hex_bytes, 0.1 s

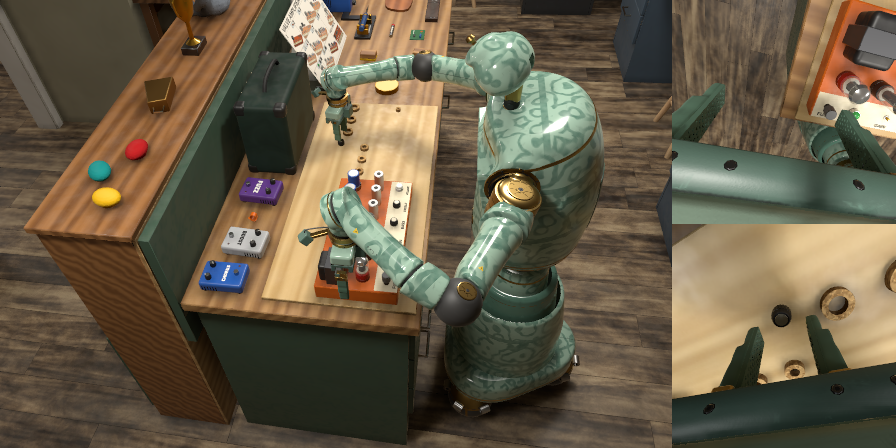R -84 1217 1556, 1 100 0, 38 0 93, 43. L -57 1036 814, 0 100 0, 18 0 98, 110. Base. Camera 2079, -6 73 68, 100 8 0

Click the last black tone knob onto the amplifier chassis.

7FF7F781E8008008009B1800800800800800800000800800800
